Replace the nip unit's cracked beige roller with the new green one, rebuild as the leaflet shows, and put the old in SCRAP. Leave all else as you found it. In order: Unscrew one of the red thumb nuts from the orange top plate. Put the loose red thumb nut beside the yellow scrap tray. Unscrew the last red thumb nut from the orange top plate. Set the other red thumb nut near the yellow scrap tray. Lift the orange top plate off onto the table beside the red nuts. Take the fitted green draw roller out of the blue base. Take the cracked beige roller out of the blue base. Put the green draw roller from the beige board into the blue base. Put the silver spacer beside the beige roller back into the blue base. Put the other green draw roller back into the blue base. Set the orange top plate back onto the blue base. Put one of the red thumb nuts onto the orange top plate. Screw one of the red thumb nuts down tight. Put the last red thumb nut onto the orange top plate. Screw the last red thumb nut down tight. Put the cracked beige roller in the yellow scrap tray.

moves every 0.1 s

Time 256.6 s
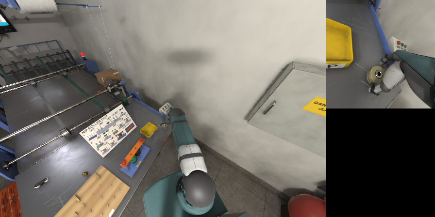C544 R503737435500600500485500599072t515503624i524590625m506590625e519613356

Rt501507500i500494500m500495500
hold
Ri500494500m500495500
Rt500505500i500494500m500495500
Rt500505500i500495500m500495500
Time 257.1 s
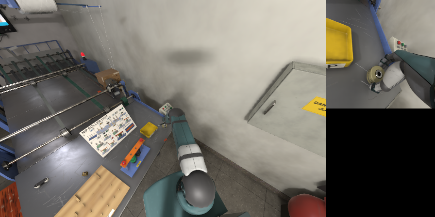C544 R503737435500600500485500599059t515510624i524583625m506585625e519613356

Ri500495500m500495500
Rt500504500i500495500m500495500
Rt500499500i500495500m500495500
Ri500501500m500495500
Rt500507500i499498500m500498500
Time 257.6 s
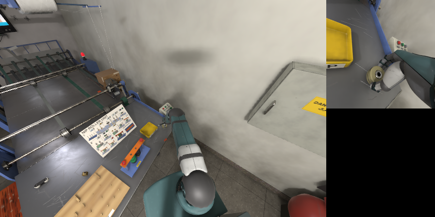C544 R503737435500600500485500599051t515511624i524577625m506578625e519613356

Rt501517499i499495500m500496499
Rt501523497i499490499m500493498
Rt501520497m500492498
R500496500t501521496i499488498m500489497
